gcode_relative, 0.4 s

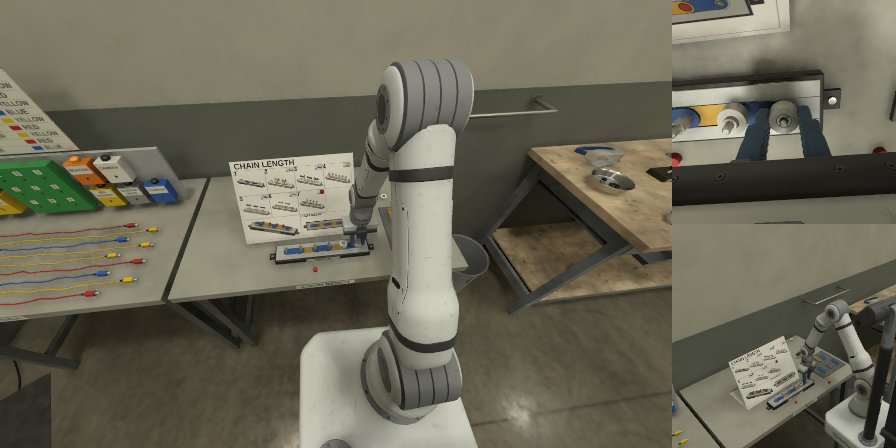R 476 27 908, 1 0 -100, 4 -100 0, 27. Base. Camera 1 144 1580, 64 -5 -77, -8 -100 0

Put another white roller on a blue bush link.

G91 G1 X0.3 Y0.0 Z-3.5 A0.0 B0.0 C0.0 S19.5
